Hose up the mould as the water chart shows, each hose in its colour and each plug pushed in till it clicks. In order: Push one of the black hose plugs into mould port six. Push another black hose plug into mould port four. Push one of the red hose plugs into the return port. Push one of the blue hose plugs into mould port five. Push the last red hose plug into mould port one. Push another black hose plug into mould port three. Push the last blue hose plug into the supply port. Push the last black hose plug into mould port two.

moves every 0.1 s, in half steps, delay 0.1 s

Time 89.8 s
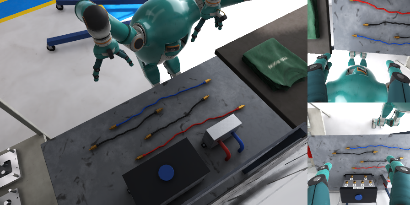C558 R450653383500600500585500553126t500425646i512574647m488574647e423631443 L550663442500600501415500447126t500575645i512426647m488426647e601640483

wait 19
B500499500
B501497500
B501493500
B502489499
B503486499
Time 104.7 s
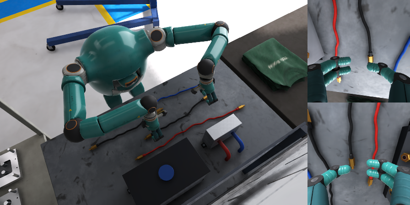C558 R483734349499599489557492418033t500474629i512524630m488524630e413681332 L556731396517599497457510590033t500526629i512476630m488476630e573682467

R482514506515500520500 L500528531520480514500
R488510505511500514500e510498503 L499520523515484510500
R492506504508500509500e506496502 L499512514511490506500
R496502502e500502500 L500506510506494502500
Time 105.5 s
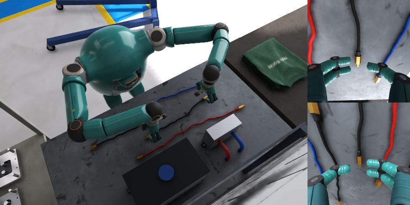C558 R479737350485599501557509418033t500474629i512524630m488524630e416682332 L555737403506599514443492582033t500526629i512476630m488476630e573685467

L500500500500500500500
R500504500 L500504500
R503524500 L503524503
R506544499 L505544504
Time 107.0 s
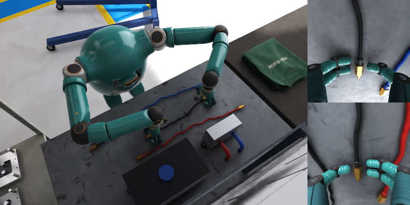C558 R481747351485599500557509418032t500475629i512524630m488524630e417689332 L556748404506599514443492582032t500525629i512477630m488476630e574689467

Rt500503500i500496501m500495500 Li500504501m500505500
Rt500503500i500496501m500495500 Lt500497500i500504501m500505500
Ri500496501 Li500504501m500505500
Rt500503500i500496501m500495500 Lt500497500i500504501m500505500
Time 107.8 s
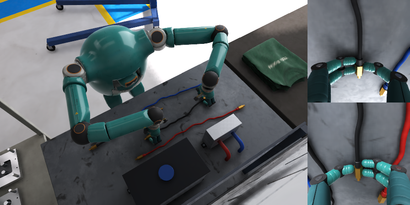C558 R480747351485599500557509418015t500482630i512514630m488514631e417689332 L556748404506599514443492582015t500518630i512487630m488486631e574689467

Ri500495500 Lt500496498i500501499m500503498
Rt500502500i500501500m500499500 Lt500489495i500505497m500509496
Rt500509496i500497497m500494497 Lt500483491i500510494m500513493
Rt500515492i500492495m500489495 Lt500483490i500512493m500514492
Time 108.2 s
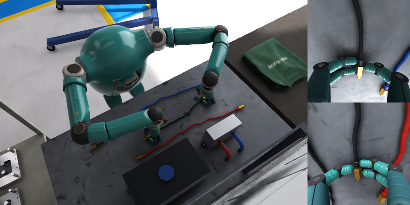C558 R481748351485599501557509418015t500480630i512510630m488515631e417689332 L556748404506599514443491582013t500517629i512489630m488486630e574689467

R500498500t500518489i500487493m500486492 L500498500i500513493m500515492
R498478499500498500500t500516490 L500478497498502499500
R497456497500494500500t500516490i500486493m500486493 L495458493497506500500e500478497
R488448493500484497500 L481448482496518502500t500484490m500514493
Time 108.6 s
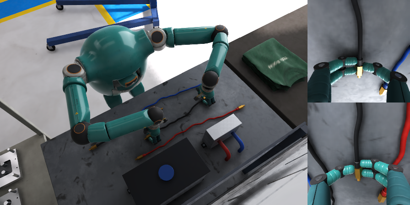C558 R480746351485599501558509419010t500484629i512510630m488513630e417688332 L556746404506599514444492582010t500516629i512490630m488488630e574688467

R477448487500474497500 L464446468493528502500
R468450479500470497500e461468494 L447448454492534504500
R458454476500468497500 L435452447492536504500
R453458472501468496500 L427460441493536502500
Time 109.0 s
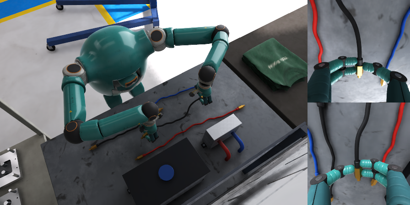C558 R476735348487599498571508430010t500484629i512509630m488512630e411682331 L549735397507599508460495592010t500516629i512490630m488488630e573685461

R451464468501468496500 L421466438490536502500
R449468464500468497500 L419468434490534502500e478482423
R448472465500468497500 L418474436492534504500e472476423
R445476466500468497500 L420480437492536504500
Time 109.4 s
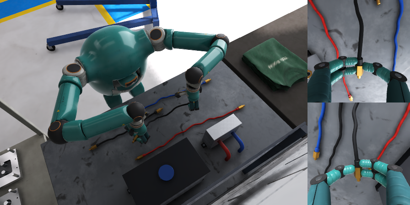C558 R465726340491599495586505449009t500484629i512509631m488512630e398678329 L532727383506600500486501599010t500516629i512490630m488488630e569684444

R444480464500468497500 L421486438489536504500
R445484463500468497500e432492507 L425490436489536504500
R446488461500468497500e430492510 L428494436489536504500
R446488459501466496500 L428498436489536504500
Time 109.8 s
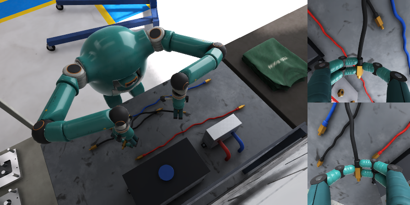C558 R453722332495600493596503472009t500484629i512509631m488512630e383677330 L515723369503600492514508599010t500516629i512490630m488488630e562683427

R447490457501466496500t500516490i500487491 L427502438490536502500
R448492460500468497500 L428508436490536502500
R448492463500468497500 L428512436490536502500
R448494465500468497500 L425518436490534502500
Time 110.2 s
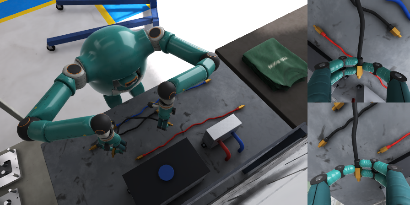C558 R441720323500600492600499497009t500484629i512509630m488512630e368677333 L499723354497599485541515590010t500516629i512490630m488488630e552685414

R447496467500468497500 L421520435490534502500
R447498473500468497500 L418522439489534504500
R449500477500468497500 L415526443489534504500
R452504479500468497500 L415532449490534502500
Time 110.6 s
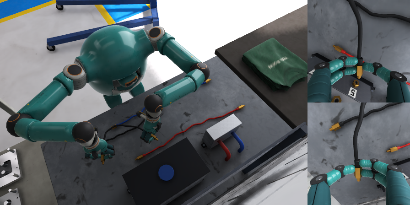C558 R430719316505600493598497522009t500484629i512509630m488512630e356677338 L481728340490597480562522575010t500516629i512490630m488488630e539688402

R460506480500470497500 L421534451490534502500
R471504479498470496500 L437530454490534502500
R483502473500472497500 L459524456490530502500
R498502467500480497500 L481518456493522502500
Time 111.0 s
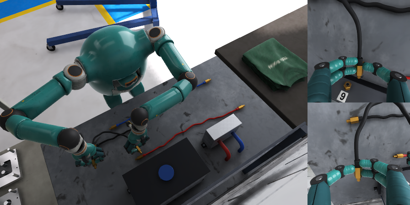C558 R421720311509599494590495544009t500484629i512509631m488512630e348676343 L464735329483596477579527555010t500516629i512490630m488488630e526693394

R512502466500490500500i500486490m500488494 L502512460496512502500
R512500476500496500500 L509504474
R507500488 L506500487
R503498497
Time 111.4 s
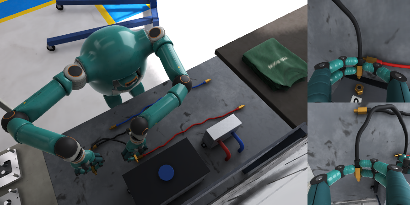C558 R422720305510599496585494553009t500484629i512509630m488512630e351678341 L462738321479595476584529545010t500516629i512490630m488488630e521695392

L501498498
hold
hold
hold
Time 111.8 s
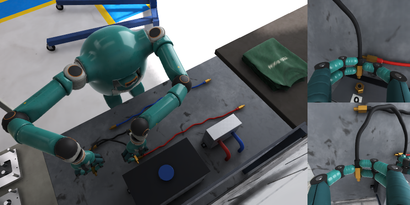C558 R423720304510599495585494553009t500484629i512509630m488512630e351678340 L463737320479595476584530545010t500516629i512490630m488488630e520694392

hold
L503500500503500500500
L507500495506498502500
L506500492
L506500492
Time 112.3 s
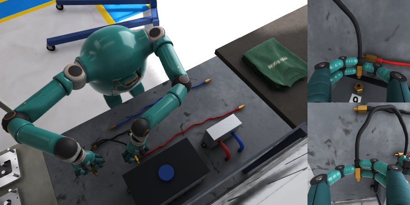C558 R423720304510599495585494553009t500484629i512509630m488512630e351678340 L463737319479595478584529546010t500516629i512490630m488488630e520694392

L506498492
L506498489
L506500489
L505500491
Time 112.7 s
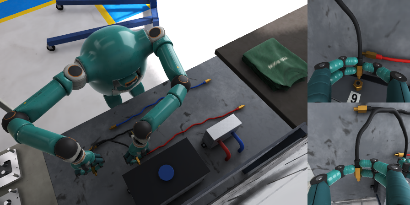C558 R423720304510599495585494553009t500484629i512509630m488512630e351678340 L465737317479595478584529546010t500516629i512490630m488488630e519694391

L505500491
L506500489
L506498489
L506498489
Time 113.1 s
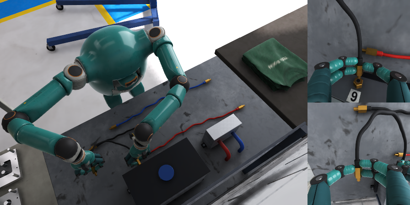C558 R423720304510599495585494553009t500484629i512509631m488512630e351678340 L466737315479595478584529546010t500516629i512490630m488488630e518694391

L508500491
L505500491
Ri500485489 L505500491
L505500491
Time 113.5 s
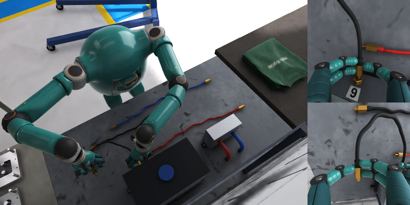C558 R423720304510599495585494553009t500484629i512509631m488512630e351678340 L467737313479595478584529546010t500516629i512490630m488488630e516694390

L509500489
L509500489
L510500488500498500500
L509500486
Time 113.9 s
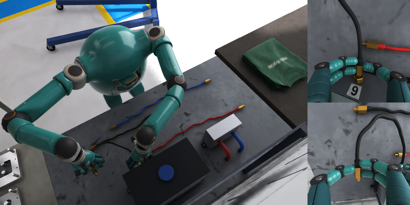C558 R422720305510599495585494553009t500484629i512509630m488512630e351678340 L468737311478595478584529546010t500516629i512490630m488488630e514693390

L511500483
L514500483i500513492
L514500483
hold
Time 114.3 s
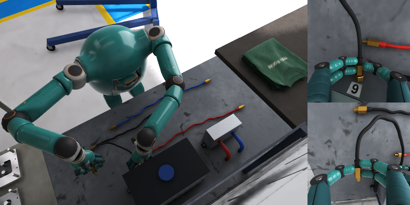C558 R422720305511599495585494553009t500484629i512509630m488512630e351678340 L469737310478595479584529546009t500516629i512490630m488488630e513693390

hold
L507500495
L504500498
L500500503
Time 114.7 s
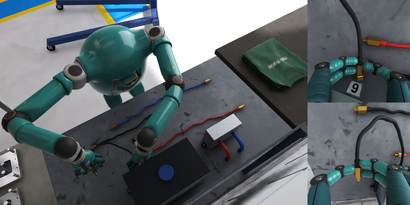C558 R422720305511599495585494553009t500484629i512509630m488512630e351678340 L469737310479595478584529547009t500516629i512490630m488488630e513693390

L498500506
L498500506
L498500506
hold
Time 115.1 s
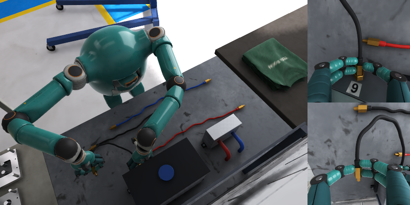C558 R423720304510599495585494553009t500484629i512509630m488512630e351678340 L469737310479595478583530547010t500516629i512490630m488488630e514693390

hold
L497498503t500490494i500508496m500509495
L499496502t500498499i500502499m500502499
Lt500501500i500499500m500499500
L499494502t500503500i500497500m500497500
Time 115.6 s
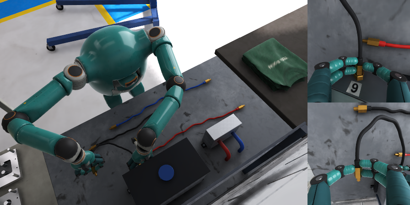C558 R423720304510599495585494553009t500484629i512509630m488512630e351678340 L469737310479595478583529547010t500516630i512490630m488488631e513693390

Ri500485488m500489495 L495480509t500504500i500496500m500496500
L493462518t500506499i500492500m500493500
R503500500 L500446528503492500500t500508500i500488500m500490500
R507500504e508494499 L512436539506484499500t500506500e533462514
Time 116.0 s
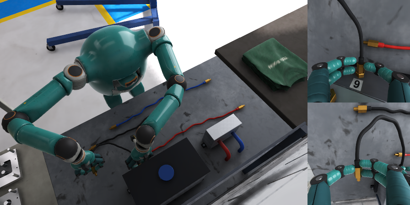C558 R423720304510599495585494553009t500484629i512509630m488512630e351678340 L468732312479595478583529547019t500520630i512486630m488484631e515691390

R527498512502500501500 L536444550507476498500t500503500
R545496521 L560458559508470496500
R558498527502500504500 L570466563510468498500
R561498529502502504500 L572470564511468496500
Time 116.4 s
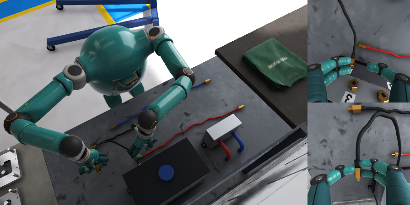C558 R428720307510599496585494553009t500484629i512509630m488512630e355678338 L475720323484596479574526562033t500526629i512476630m488476631e526685394

R566500530502502504500 L573472562511468496500
R568502530503502503500 L574472561510468498500e558480540
R567502529503502503500e558498483 L574472561508468496500
R561500527 L573470562509468495500e554466551
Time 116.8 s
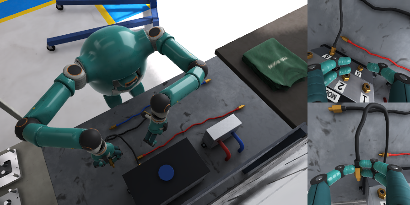C558 R442720313507600497586495551009t500484629i512509630m488512630e368680333 L492714337491598482557520579033t500526629i512476630m488476631e540682403

R556498517502502504500 L568470558510470498500e546460551
R550498505 L562474551510474498500e539472544
R540500489 L543484535507484498500e525482533
R528500479 L526488522504492498500e514482521
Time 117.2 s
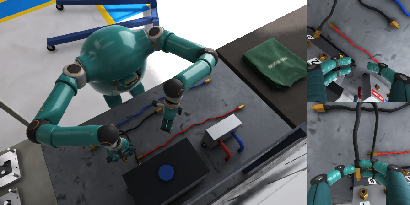C558 R454719317504600499586497550009t500484629i512509630m488512630e380678330 L507708350497599487538513591033t500526629i512476630m488476631e550675414

R512500482 L511494509e505490509
R503500490 L502498504500500500500e503498505
R502498494 L500498500
hold
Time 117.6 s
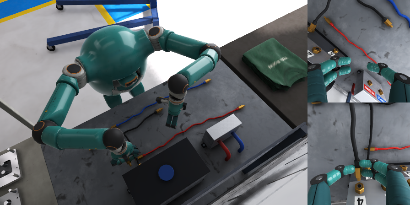C558 R458719314504600499586497550009t500484629i512509630m488512630e384679329 L510706353498599488535512593033t500526629i512476630m488476631e553673417

hold
hold
hold
R503502497497502497500
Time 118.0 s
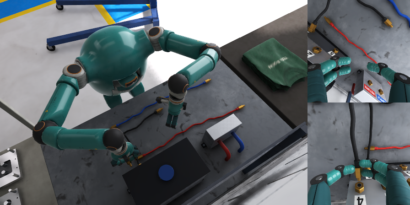C558 R458719313504600499586497550009t500484629i512509630m488512630e385679329 L511706353498599488535512593033t500526629i512476630m488476631e553673417

R507502495493504496500
R508500494493504496500
R508500491
R506500489
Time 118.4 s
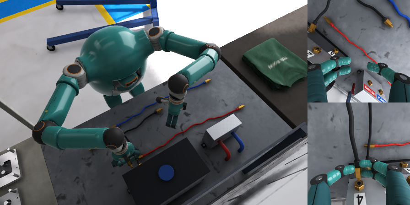C558 R460720312506600494587497549009t500484629i512509630m488512631e384679329 L511706353498599488535512593033t500526629i512476630m488476631e553673417

R506500489
R508500491
R506500489
R505500491
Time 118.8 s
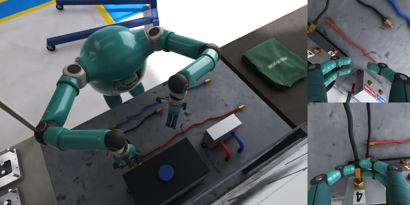C558 R461720310506600495587497549010t500484629i512509630m488512631e386679329 L511706352498599488535512593033t500526629i512476630m488476631e553673417

R505500491
R507502488
R507502488
R507500488
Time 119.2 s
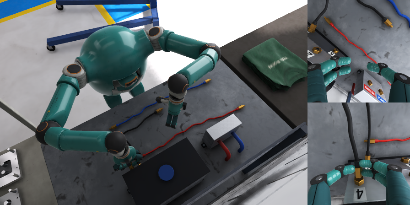C558 R462720308506600495587497549009t500484629i512509630m488512630e387679329 L510706353498599488535512593033t500526629i512476630m488476631e553673417

R509500486
R510502485
R511502480
R510502482
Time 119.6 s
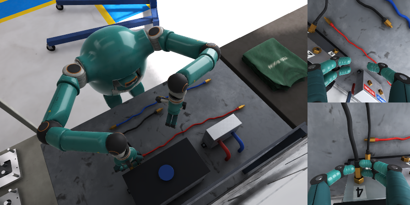C558 R462720307506600495587497549010t500484629i512509630m488512631e389680329 L510706353498599488535512593033t500526629i512476630m488476631e553673417

Rt500516491i500485488m500488494
Rt500517489i500488492m500487492
R504502493
R503502497
R499502502
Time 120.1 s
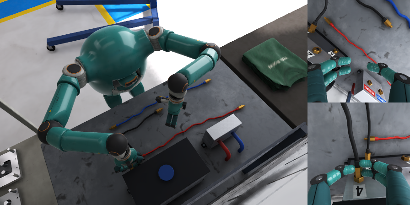C558 R463720306506600494587497549010t500484629i512509630m488512631e389680329 L510706353498599488535512593033t500526629i512476630m488476631e553673417

R498502506
R498502506
R498502506
L499500502
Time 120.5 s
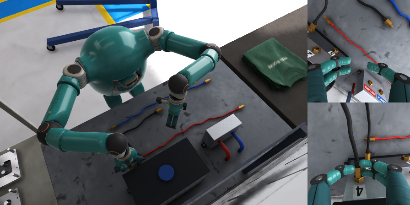C558 R462720307507600494587497548010t500484629i512509630m488512631e388680329 L511706352498599488535512593033t500526629i512476630m488476631e553673417

hold
Rt500515491i500488493m500488493
R497502503t500507496i500495497m500494497
R499500502t500499500i500501500m500500501
Rt500498500i500502500m500502500
Rt500497500i500503500m500503500
